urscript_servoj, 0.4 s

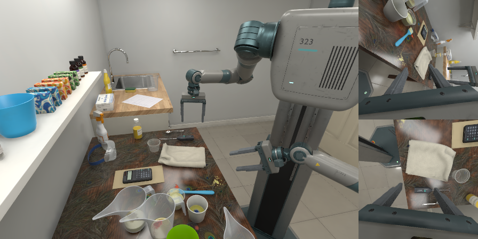R joints -60 10 61 137 54 -97 -57, 4 -522 991, 0 0 -100, 51 -86 0, 108. L joints 14 21 -93 121 -1 -41 101, 163 -197 941, 8 -86 -50, -4 -51 86, 70. Torso joints 932. Camera 862 -38 1508, -73 -50 -46, -56 83 0
servoj([-1.0501, 0.1805, 1.0649, 2.3967, 0.9413, -1.6982, -1.0026]) # right
rq_move(40) # right
servoj([0.2360, 0.3679, -1.6239, 2.1204, -0.0194, -0.7127, 1.7587]) # left
rq_move(115) # left
set_torso([0.932])

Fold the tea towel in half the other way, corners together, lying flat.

halt
